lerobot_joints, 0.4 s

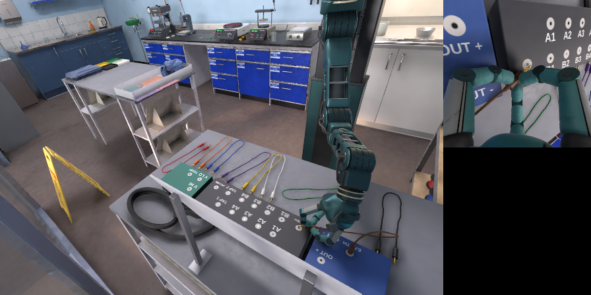R joints -25 35 71 -9 -72 138, 622 142 880, 25 -50 -83, -59 -76 28, 11, tips 0 -14 136, 11 6 134, -13 8 136. Torso joints 676. Base. Camera 1043 224 1503, -59 -54 -60, -59 79 -12
{"j1.pos": -24.6, "j2.pos": 35.4, "j3.pos": 70.7, "j4.pos": -8.7, "j5.pos": -71.8, "j6.pos": 138.0, "grip.pos": 8, "thumb_x.pos": 0.0, "thumb_y.pos": -14.1, "thumb_z.pos": 135.8, "index_x.pos": 10.8, "index_y.pos": 6.2, "index_z.pos": 134.0, "middle_x.pos": -13.0, "middle_y.pos": 7.5, "middle_z.pos": 136.0, "t1.pos": 676.0, "forward.pos": 0.0, "left.pos": 0.0, "turn_left.pos": 0.0}

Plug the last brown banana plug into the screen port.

{"j1.pos": -24.6, "j2.pos": 35.9, "j3.pos": 72.2, "j4.pos": -8.6, "j5.pos": -73.8, "j6.pos": 137.6, "grip.pos": 0, "thumb_x.pos": 0.0, "thumb_y.pos": -11.1, "thumb_z.pos": 134.8, "index_x.pos": 9.9, "index_y.pos": 5.7, "index_z.pos": 134.6, "middle_x.pos": -9.7, "middle_y.pos": 5.9, "middle_z.pos": 133.8, "t1.pos": 676.0, "forward.pos": -0.1, "left.pos": 0.0, "turn_left.pos": 0.0}
